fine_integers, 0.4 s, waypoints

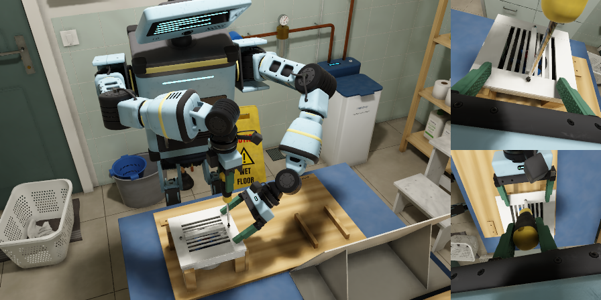R 524 24 290, -1 1 -100, 98 19 -1, 33. L 526 32 131, 6 -85 -52, -100 -7 0, 109. Base. Camera 1322 -148 988, -79 17 -59, 24 97 -3
52436,2420,28952,-19948,-24068,-5,3258,52604,3215,13050,16679,-15561,9309,10950,0,0,0

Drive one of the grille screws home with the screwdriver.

52319,2365,28697,-28729,-12456,-23,0,52564,3289,12408,16787,-15619,9173,10950,-17,18,-1
